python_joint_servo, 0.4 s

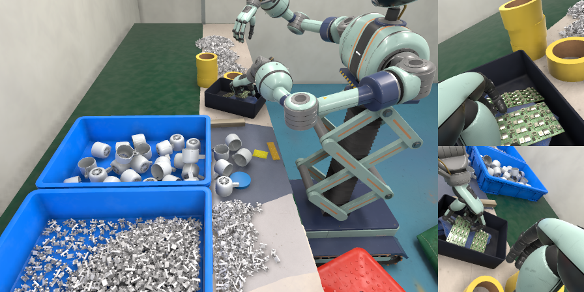R joints 59 67 -26 107 96 -90 -11, 487 -346 235, -1 0 -100, 70 71 0, 46, tips 15 16 124, 21 77 125, 4 77 126, -12 77 122. L joints 77 13 -85 98 52 -63 68, 510 -140 51, -13 -24 -96, -89 45 1, 29, tips 17 -17 107, 16 -78 108, 6 -45 63, -10 -43 56. Torso joints 260. Camera 658 1001 671, -3 -78 -62, -100 3 1
right.servo_j([1.037, 1.172, -0.460, 1.861, 1.674, -1.570, -0.185])
right.gripper.move(0.046)
right.move_thumb(0.015, 0.016, 0.124)
right.move_index(0.021, 0.077, 0.125)
right.move_middle(0.004, 0.077, 0.126)
right.move_ring(-0.012, 0.077, 0.122)
left.servo_j([1.349, 0.228, -1.485, 1.716, 0.903, -1.100, 1.189])
left.gripper.move(0.029)
left.move_thumb(0.017, -0.017, 0.107)
left.move_index(0.016, -0.078, 0.108)
left.move_middle(0.006, -0.045, 0.063)
left.move_ring(-0.010, -0.043, 0.056)
torso.move(0.260)

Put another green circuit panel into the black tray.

right.move_index(0.021, 0.077, 0.126)
right.move_middle(0.004, 0.078, 0.125)
right.move_ring(-0.012, 0.077, 0.121)
left.servo_j([1.327, 0.227, -1.499, 1.708, 0.877, -1.082, 1.193])
left.gripper.move(0.014)
left.move_thumb(0.016, -0.024, 0.105)
left.move_index(0.017, -0.070, 0.106)
